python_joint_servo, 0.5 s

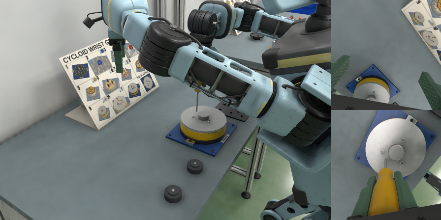R joints 119 6 -81 96 -82 99 -42, 407 43 216, 0 0 -100, -73 -68 0, 27. L joints 134 19 -100 54 -72 100 71, 618 188 302, 0 0 -100, 60 -80 0, 110. Torso joints 443. Base. Camera 12 855 688, 46 -70 -54, -84 -54 0
right.servo_j([2.076, 0.110, -1.412, 1.682, -1.437, 1.732, -0.733])
right.gripper.move(0.027)
left.servo_j([2.346, 0.340, -1.744, 0.942, -1.249, 1.748, 1.242])
left.gripper.move(0.110)
torso.move(0.443)
base.move(0.000, 0.000, 0.000)

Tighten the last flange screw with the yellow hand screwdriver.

right.servo_j([2.061, 0.117, -1.391, 1.735, -1.443, 1.744, -1.041])
right.gripper.move(0.000)
left.servo_j([2.344, 0.340, -1.744, 0.944, -1.249, 1.746, 1.242])
